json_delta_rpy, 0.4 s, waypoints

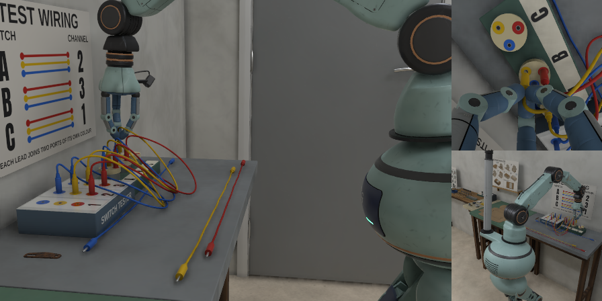R 607 -116 118, 6 0 -100, -49 87 -3, 0, tips 0 -11 148, 6 3 148, -5 2 148. Base. Camera 224 885 308, 13 -97 -22, -99 -14 0

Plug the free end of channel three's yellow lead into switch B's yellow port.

{"arm": {"position": {"x": 1.4, "y": 1.3, "z": -4.5}, "thumb": {"thumb_x": 0.0, "thumb_y": 7.3, "thumb_z": -3.6}, "index": {"index_x": -9.7, "index_y": -5.1, "index_z": -5.5}, "middle": {"middle_x": 9.7, "middle_y": -5.2, "middle_z": -5.2}}, "base": {"forward": -0.6, "left": 0.3, "turn_left": 0.0}}
